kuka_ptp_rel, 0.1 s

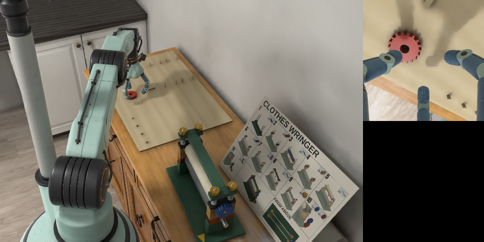R joints -61 70 40 -4 68 145, 337 613 59, 0 0 -100, 12 -99 0, 62, tips 0 -40 147, 34 20 147, -34 19 147. Torso joints 322. Base. Camera -51 -643 1061, 32 67 -67, 90 -43 1

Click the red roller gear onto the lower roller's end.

PTP_REL {A1 -0.04, A2 -0.03, A3 0.06, A4 -0.03, A5 -0.03, A6 0.05}
GRIP(62.7)
SET_base({forward -0.9, left 8.2, turn_left 0.00})
